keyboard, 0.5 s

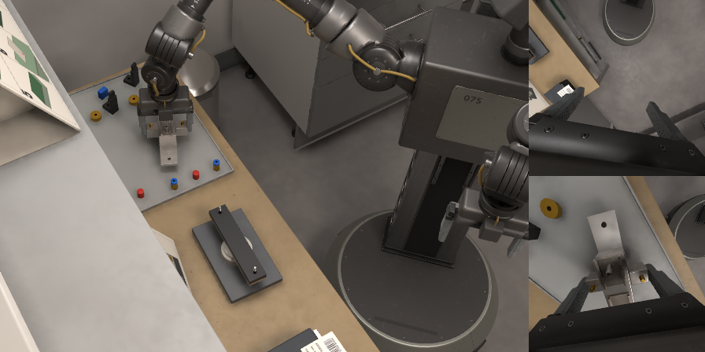R -159 1447 1141, 0 100 0, 99 0 13, 96. L 432 1160 680, 0 100 0, 97 0 -25, 110. Base. Camera 1502, 4 82 57, 100 -5 0

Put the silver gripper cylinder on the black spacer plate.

R> d39 r64 s74 q5 x12
